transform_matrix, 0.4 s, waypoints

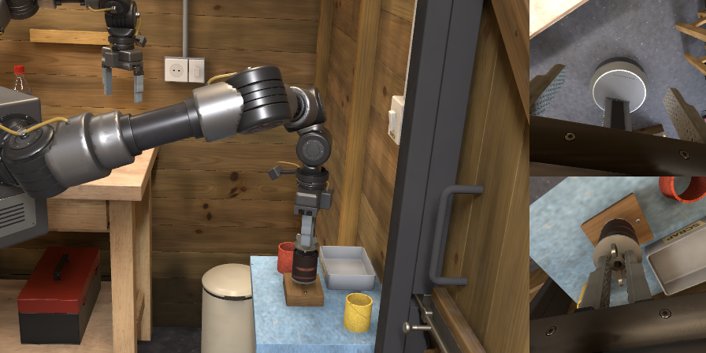R 550 -493 139, 0 0 -100, 91 42 0, 17. L 595 154 333, 0 0 -100, 0 -100 0, 110. Camera -540 -1202 730, 75 57 -33, 62 -78 5
right matrix: -0.418 0.908 -0.002 0.550 0.908 0.418 0.003 -0.493 0.004 0.000 -1.000 0.139; gripper: 0.017
left matrix: 1.000 0.000 0.000 0.595 0.000 -1.000 0.000 0.154 0.000 0.000 -1.000 0.333; gripper: 0.110

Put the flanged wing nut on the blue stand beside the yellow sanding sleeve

right matrix: -0.415 0.910 -0.002 0.550 0.910 0.415 0.004 -0.492 0.004 0.000 -1.000 0.150; gripper: 0.000
